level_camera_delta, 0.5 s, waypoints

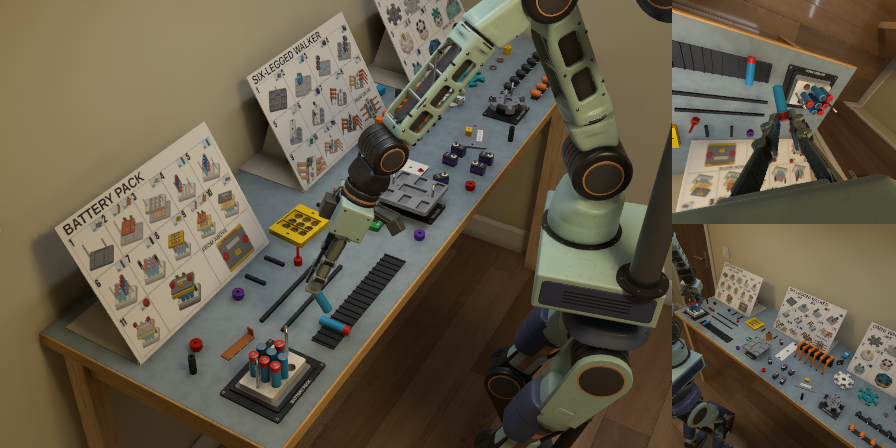R -30 1010 1139, -40 91 -13, 1 -14 -99, 17. Base. Camera 1173, 0 61 79, 100 -1 0

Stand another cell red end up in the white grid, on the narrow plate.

R472471427507480552483 B500500500
